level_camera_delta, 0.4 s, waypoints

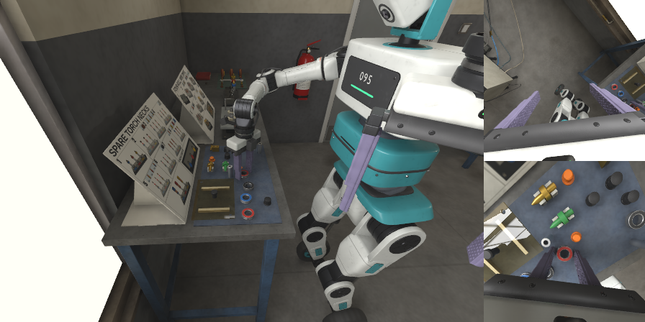R 10 527 650, 0 100 0, 67 0 74, 49. L 205 219 173, 0 100 0, -84 0 55, 128. Base. Camera 542, 0 59 81, 100 -1 0

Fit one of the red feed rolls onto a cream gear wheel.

R500500500500499500494 L500500500500501500500 B500500500
